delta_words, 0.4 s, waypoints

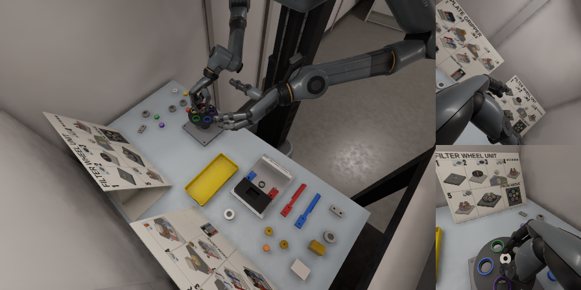R -112 654 581, 9 84 -54, -99 10 -2, 7, tips 14 28 123, 24 58 124, 6 45 64, -13 42 57. L -3 412 393, -91 9 40, 36 -29 88, 96, tips 17 13 122, 29 -106 124, 6 -107 125, -18 -107 121. Camera 1643, -6 85 52, 100 6 0

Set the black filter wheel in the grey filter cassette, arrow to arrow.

R right 1 down 11 away 2 tipright 1 close 7t504518495i498483493m500500500r500500500 L left 1 tipaway 0
